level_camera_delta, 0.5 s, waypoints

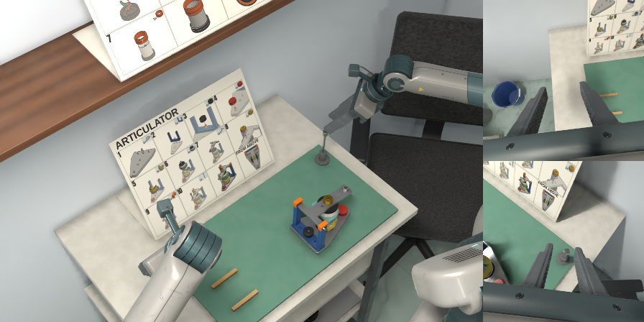R 216 1338 1234, -52 83 17, 32 1 95, 40. L -189 1179 720, -37 83 42, 75 0 66, 60. Camera 1522, -1 77 64, 100 2 0

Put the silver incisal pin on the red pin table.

R502499510501505501498 L500500500500500500500
